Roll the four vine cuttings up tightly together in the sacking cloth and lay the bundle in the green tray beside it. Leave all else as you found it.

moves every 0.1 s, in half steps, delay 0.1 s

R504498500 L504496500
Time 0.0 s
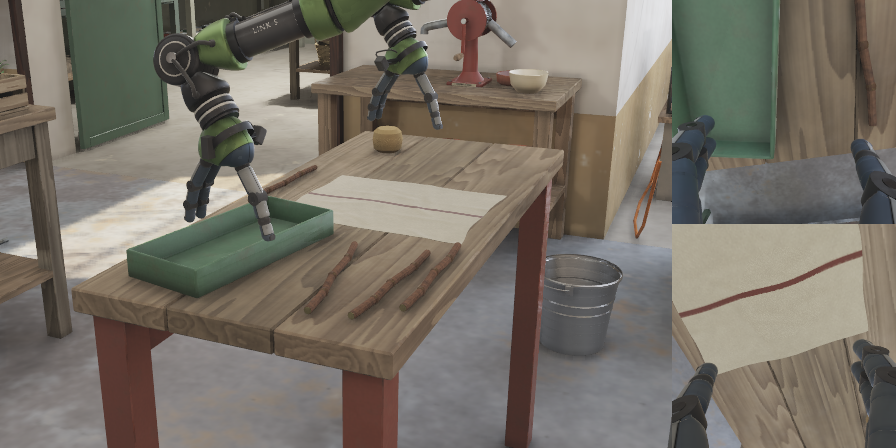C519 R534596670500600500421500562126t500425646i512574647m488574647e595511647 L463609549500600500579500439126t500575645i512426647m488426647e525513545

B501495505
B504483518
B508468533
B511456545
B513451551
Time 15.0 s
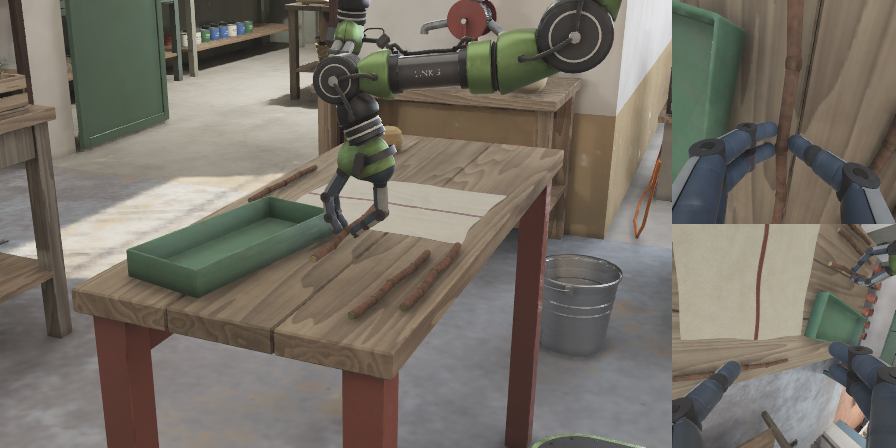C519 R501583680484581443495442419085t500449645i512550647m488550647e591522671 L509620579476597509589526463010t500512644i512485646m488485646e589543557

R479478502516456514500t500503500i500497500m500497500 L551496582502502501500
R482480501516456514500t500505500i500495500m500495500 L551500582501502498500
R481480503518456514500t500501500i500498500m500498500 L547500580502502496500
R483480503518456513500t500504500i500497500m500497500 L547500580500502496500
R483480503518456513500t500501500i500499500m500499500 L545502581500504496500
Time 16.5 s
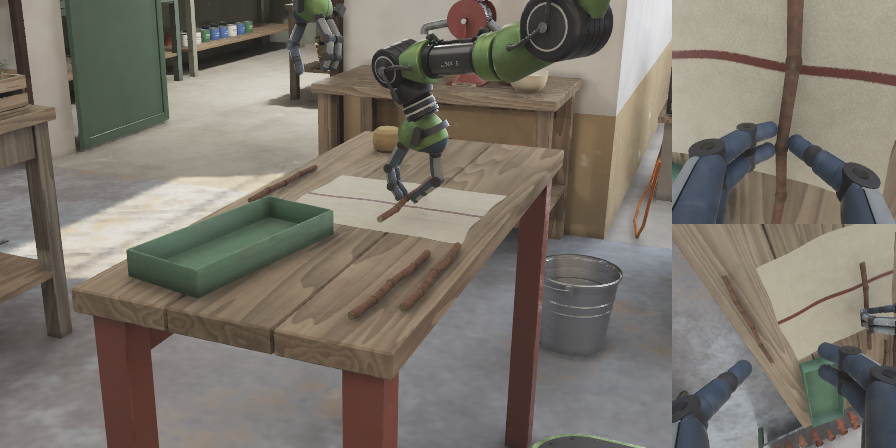C519 R489571683503598479577485438063t500460646i512540647m488540647e585519665 L536623630484598507589517459010t500512644i512485646m488485646e583539574

R482480501530462507500t500504500i500497500m500497500 L528520556494500484500
R483480499530464507500t500499500i500499500m500499500 L524518545495500487500
R489486500522476505500i500499500m500499500 L516510529
L510504513
hold
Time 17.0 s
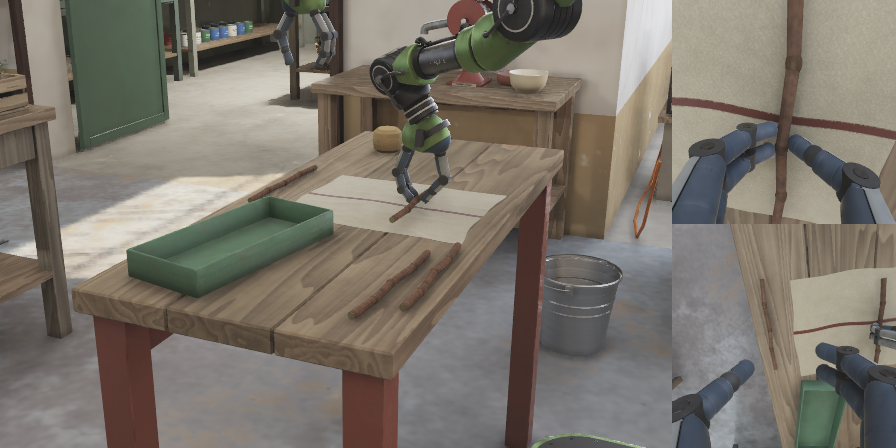C519 R485568684501600499590499456060t500461646i512538647m488538647e586519663 L541627641493600503590507458010t500512644i512485646m488485646e577535584

R501498498502498501500
R503498499
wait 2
R503498499
hold
L501500498
hold
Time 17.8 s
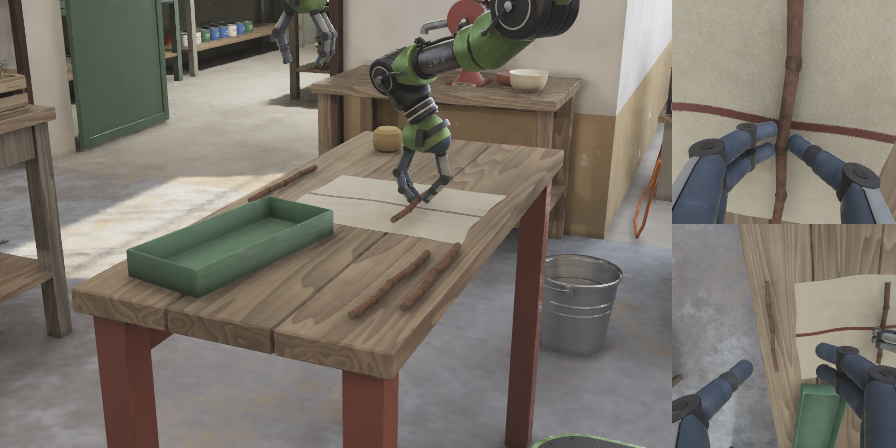C519 R485568684500600500590500457060t500461646i512538647m488538647e586519663 L541628641493600503590507458010t500512644i512485646m488485646e577535584

hold
hold
L501504498t500494498m500508497
L501510498498502499500
L501512498499502497500
L502512501499502497500
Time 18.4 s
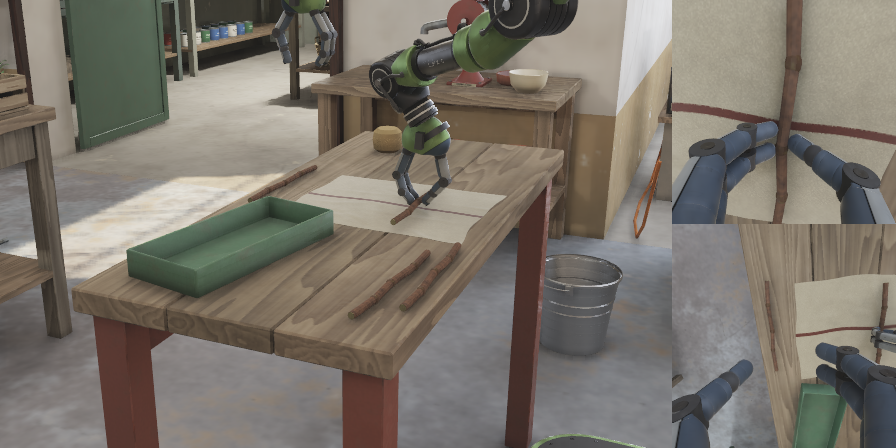C519 R485568684500600500590500457060t500461646i512538647m488538647e586519663 L540629641494600503590507457010t500513644i512486646m488485646e576534585

hold
L503504499t500495498i500504499m500505498
Lt500498500i500501500m500502500
L503498499t500501500i500499500m500499500
Lt500502500i500498500m500498500
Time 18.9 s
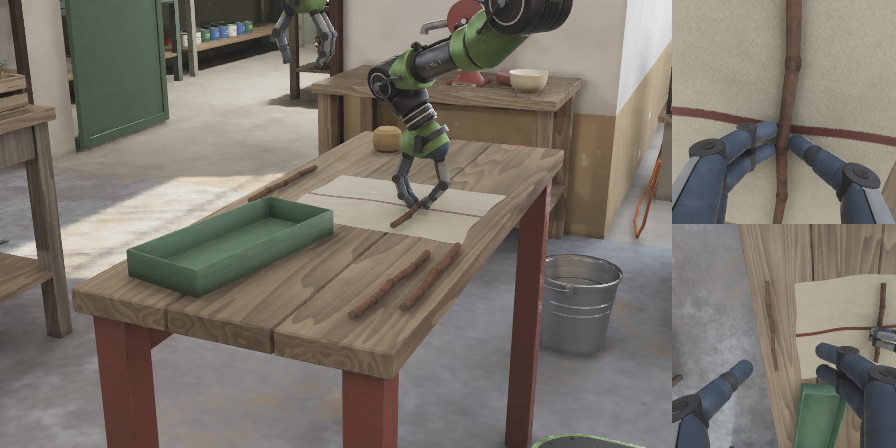C519 R485568684500600500590500457060t500461646i512538647m488538647e586519663 L541630641495600503590506457012t500513645i512485646m488485646e575533586

Lt500502500i500498500m500498500
hold
Lt500503500
Lt500504500i500499500m500499500
Lt500506501i500496501m500496501
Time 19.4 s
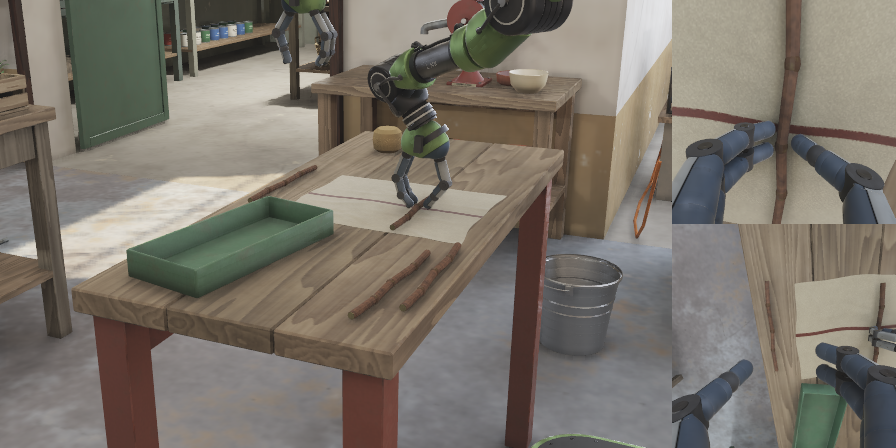C519 R485568684500600500590500457060t500461646i512538647m488538647e586519663 L541630641495600503590506457017t500517644i512483646m488483646e575533586

Lt500507501i500494501m500495501
L501496498
Li500497500m500497500
hold
hold
hold
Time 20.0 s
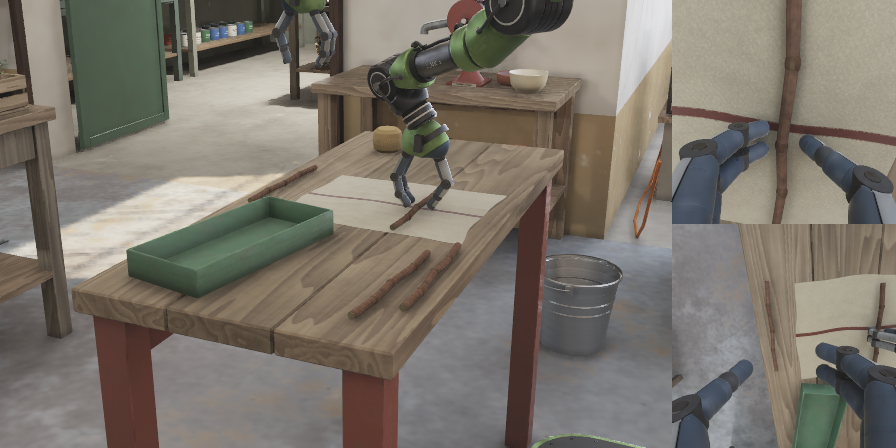C519 R485568684500600500590500457060t500461646i512538647m488538647e586519663 L540630641495600503590506457029t500524645i512477647m488477647e575533586

L502484496502500505500t500502500i500499500m500498500
L503472493506500511500i500498500
L503464484508500517500t500502500i500498500m500498500
L502466470508500517500
L495470452507502514500
L487476431506502511500
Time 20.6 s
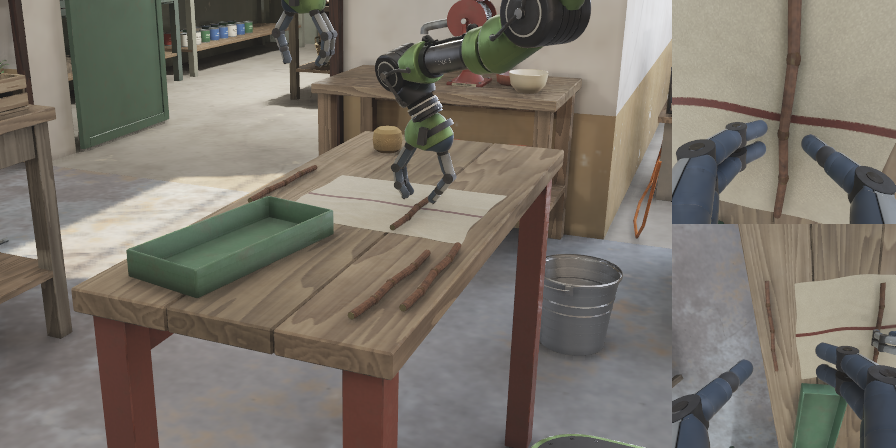C519 R485568684500600500590500457060t500461646i512538647m488538647e586519663 L540624637486599507589516457034t500526645i512475647m488475647e583539576

L480482408505502509500
L477486389503500508500
L475490375503500508500
L474492366503500508500
L476494362503502508500
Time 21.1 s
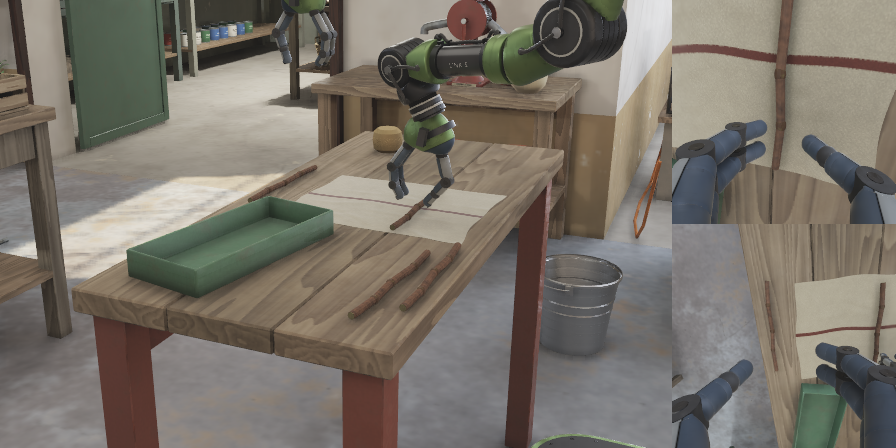C519 R485568684500600500590500457060t500461646i512538647m488538647e586519663 L535621615480597511588522457034t500526645i512475647m488475647e593543560

L478496363501502507500
L479496370
L478498377497500501500
L478500378495500496500
L479500379494500493500
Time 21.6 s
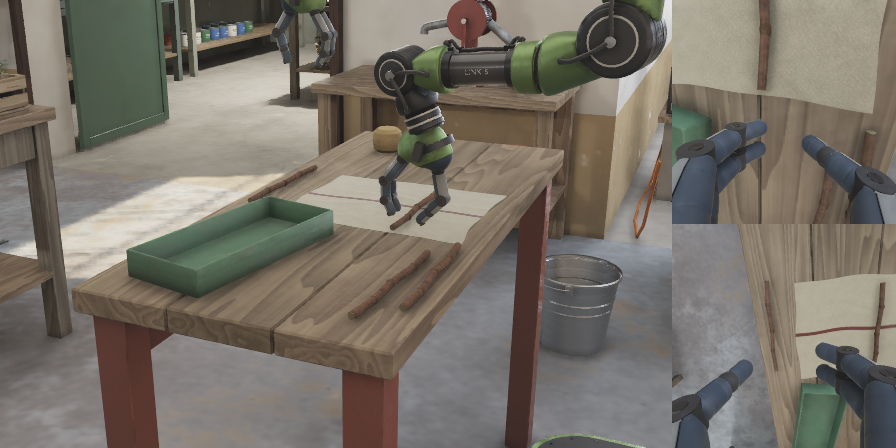C519 R485568684500600500590500457060t500461646i512538647m488538647e586519663 L530621588479597512587524457034t500526645i512475647m488475647e603544552

L479502379494500493500
L481502380494500493500
L480506384492500492500
L479508390492502492500
L479510401491502490500
